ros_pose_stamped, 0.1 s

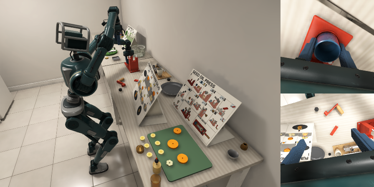R 351 27 405, 0 0 -100, 0 100 0, 110. L 530 475 34, 0 0 -100, 96 26 0, 53. Base. Camera 136 -1282 785, 23 80 -55, 95 -30 -5
right_pose: {position: {x: 0.3510, y: 0.0267, z: 0.4055}, orientation: {x: 0.000, y: 1.000, z: 0.000, w: 0.000}}
right_gripper: {position: 0.1100}
left_pose: {position: {x: 0.5297, y: 0.4749, z: 0.0338}, orientation: {x: -0.607, y: -0.795, z: -0.001, w: 0.001}}
left_gripper: {position: 0.0532}
base: {forward: 0.0000, left: 0.0000, turn_left: 0.000}

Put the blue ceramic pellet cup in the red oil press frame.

right_pose: {position: {x: 0.3513, y: 0.0269, z: 0.4054}, orientation: {x: 0.000, y: 1.000, z: 0.000, w: 0.000}}
left_pose: {position: {x: 0.5297, y: 0.4749, z: 0.0328}, orientation: {x: -0.607, y: -0.795, z: -0.001, w: 0.001}}
left_gripper: {position: 0.0722}
